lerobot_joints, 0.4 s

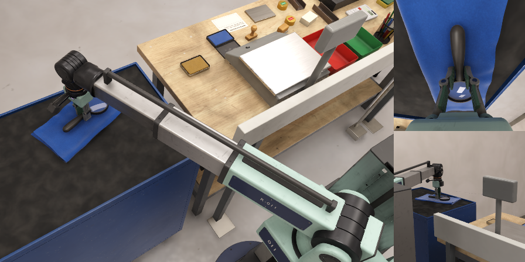R joints 64 91 190 184 0 -91 -85, 416 -749 104, 0 0 -100, 36 -93 0, 21. Torso joints 705. Base. Camera 580 -17 1117, -38 -40 -83, -83 54 12
{"j1.pos": 64.0, "j2.pos": 91.2, "j3.pos": 190.1, "j4.pos": 183.7, "j5.pos": 0.0, "j6.pos": -91.1, "j7.pos": -85.1, "grip.pos": 22, "t1.pos": 704.7, "forward.pos": 0.0, "left.pos": 0.0, "turn_left.pos": 0.0}

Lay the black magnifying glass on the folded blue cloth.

{"j1.pos": 64.0, "j2.pos": 91.4, "j3.pos": 190.6, "j4.pos": 184.2, "j5.pos": 0.0, "j6.pos": -91.3, "j7.pos": -85.2, "grip.pos": 42, "t1.pos": 704.7, "forward.pos": 0.1, "left.pos": 0.0, "turn_left.pos": 0.0}
